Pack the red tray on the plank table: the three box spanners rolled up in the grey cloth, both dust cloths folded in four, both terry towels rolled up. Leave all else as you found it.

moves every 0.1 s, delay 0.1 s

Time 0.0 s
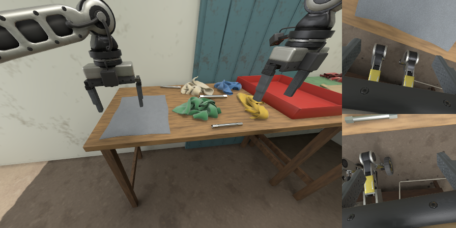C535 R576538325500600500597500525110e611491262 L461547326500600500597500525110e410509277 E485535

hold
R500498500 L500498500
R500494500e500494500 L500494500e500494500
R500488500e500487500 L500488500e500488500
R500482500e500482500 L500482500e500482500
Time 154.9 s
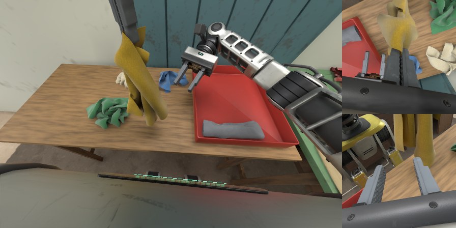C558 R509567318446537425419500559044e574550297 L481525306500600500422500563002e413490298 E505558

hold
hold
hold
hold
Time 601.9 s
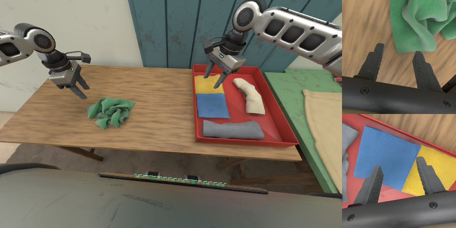C558 R538580338484599499451493587052e599532290 L406592335500600500518500402045e376528271 E505558

R458504498498514504500 L498502496500494500503
R458505498499514504500e479503511 L497502496500494500500
R458505498499514504496 L497502496500494500500
R458506498499514504500 L498502496500494500500
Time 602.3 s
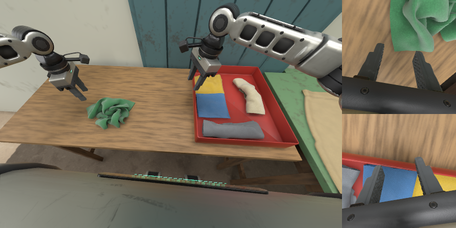C558 R520583338479598500471493595048e589534295 L405594334500600500527500404045e376528269 E505558

R459507498499514504500 L498503496500494500497
R459507498499514504500 L497502496500493500500
R459507498499514504497 L497502496500493500500
R459507498499514504507 L498502496500494500500
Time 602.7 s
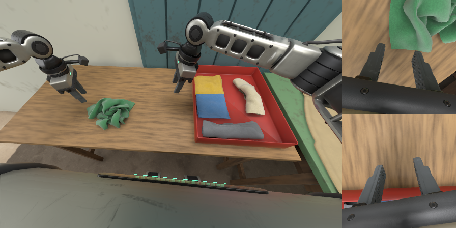C558 R502586337474596504492494599044e579538299 L404595332500600500536500407042e375528267 E505558

R459508499499514504500e471505506 L498502496500494500500
R459509499498514504500e470504505 L498502496500494500500
R459509499499514504496 L497503497500494500503
R460510499499514504500 L497503497500494500500
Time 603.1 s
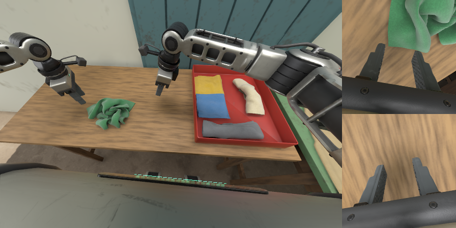C558 R484589336470595507513497599041e566540302 L403596330500600500545500411042e374528265 E505558

R460511499499514504500 L498503496500494500497
R460512499499511503500 L498503496500494500500
R461514498499508502500 L498503497500494500500
R462516498500504502500 L498504497500494500500
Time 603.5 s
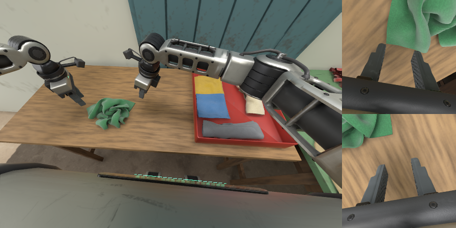C558 R467594336467594512532500595037e552543302 L402597329500600500553500415041e374528264 E505558

R466516498501502501503 L499504498500494500500
R479511499 L499502499
R492504500500500500496
L500500500
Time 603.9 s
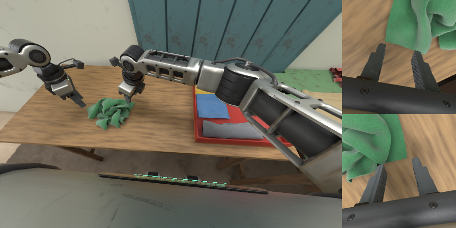C558 R454600335467593513536500593040e538546299 L402598328500600500559500419041e373528263 E505558

hold
hold
hold
R495513506501499500497 L500508502503500496495
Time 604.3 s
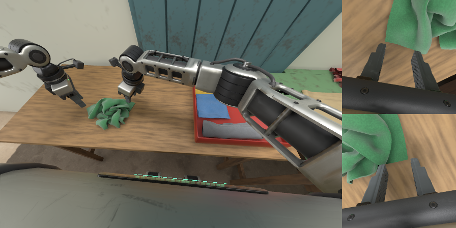C558 R453600335467593513536500593036e538546299 L402598328500600500559500419041e373528263 E505558

R490526511 L500515504505500494500
R490531512 L498519503503500495500
R493526510 L499519502501500498500
R496517503 L501517500
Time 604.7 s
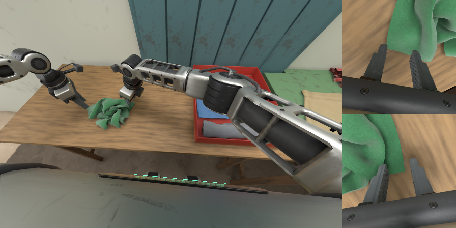C558 R450609339466593513535500594033e531549296 L401603329506600504559500419036e373529262 E505558

R496508494 L501514499
R496502490e503500501 L501513498
R496500490e502498502 L502512497
R496500491 L502511498
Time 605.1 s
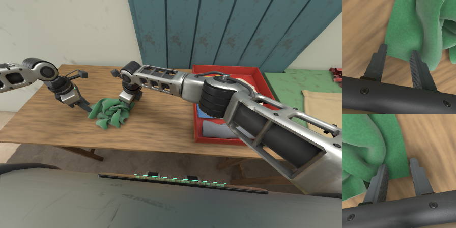C558 R448613337466593513535499594033e528551294 L402611329506600504559500419036e374530263 E505558

R497500492 L501509498
R499500495 L501505499
hold
hold
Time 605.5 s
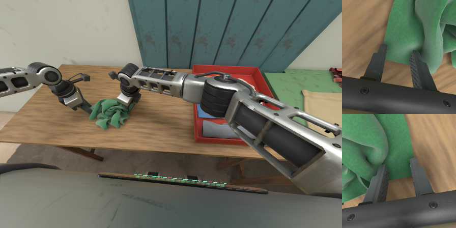C558 R447613335466593513535499594033e529551295 L402614328506600504559500419036e374531264 E505558

hold
R499501500
R499503500 L500502499
R500505500 L500503499
R500505500
R500506500 L500503500
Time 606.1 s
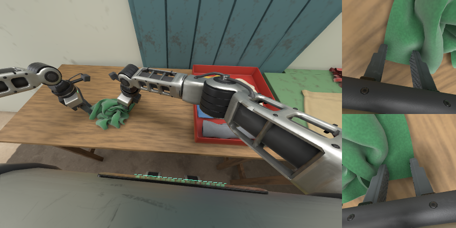C558 R447614335466593513535499594033e529551294 L402614328506600505559500419036e374531264 E505558

R500506500 L500504500
hold
hold
R500505500
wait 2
R500505500500500500495 L499504499500500500495
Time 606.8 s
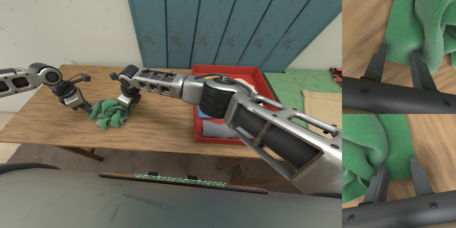C558 R447614335466593513535500594033e528551294 L402614328506600505559500419036e374531264 E505558

hold
L500503500500500500495
R501504501500500499495
L499503500
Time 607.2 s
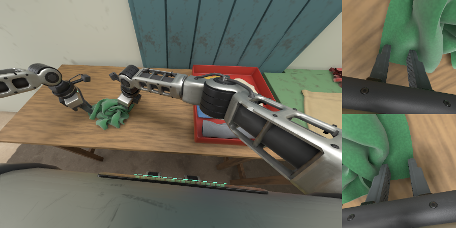C558 R447614335465593513535500594028e529552294 L402614328507600505559500419026e374531264 E505558

R501505501 L499504500
R501505501500501499495 L499504500500500501495
hold
R501506501500500499496 L499503500499500501495
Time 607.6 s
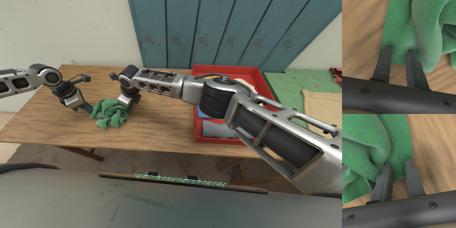C558 R447614335466593513535500594019e528551294 L402614328507600505559500419021e374531264 E505558

hold
L499504501
L499504501500500500500
R502505501500501499495 L499504501500500500495
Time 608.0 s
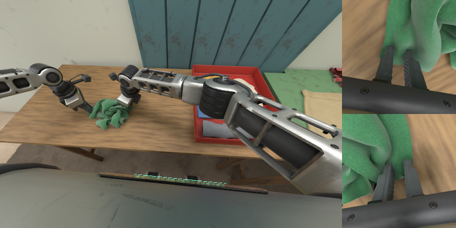C558 R447614335466593513535499594016e528551294 L402614328506600504559500419017e374531264 E505558

hold
R501506502499500499497 L499504500500500501496
hold
R502506501500500499497 L499504500
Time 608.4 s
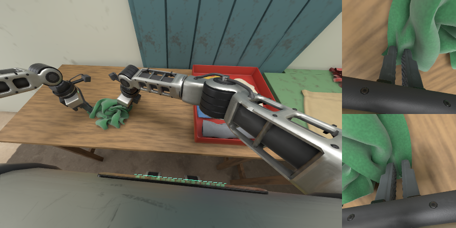C558 R447614335466593513535499594010e528551294 L402614328506600504559500419010e374531264 E505558

R502506501
R502505501500501499497 L499503500499500500497
hold
hold
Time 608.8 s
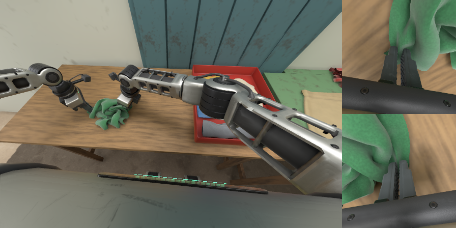C558 R447614335466593513535499594004e528551294 L402614328506600505559500419007e374531264 E505558

L499504499
L499504499500500500497
R502506501499500499505 L499504499500500500505
L500504499499500500505
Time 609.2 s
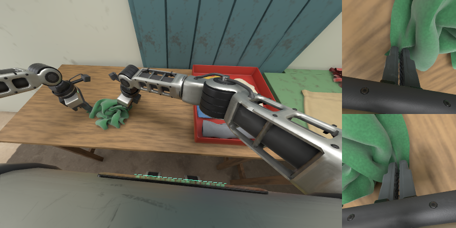C558 R447614335466593513535500594004e529551294 L402614328506600505559500419004e374531264 E505558

hold
hold
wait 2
R502498501500500499492 L500496499499500500492
R502488500 L500486499500501500500
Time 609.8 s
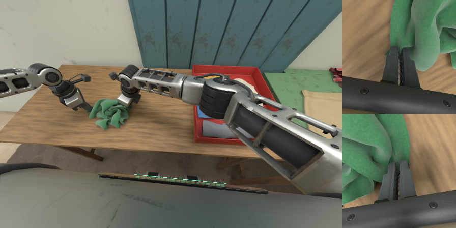C558 R447614335465593513535500594004e528551294 L402614328506600505559500419004e374531264 E505558

R504474499500498499500 L500474501500507500500
R507463498501495499500 L500463503501513500500
R510457499501493499500 L502457505501517500500
R512455499502493499500 L505455506502518500500
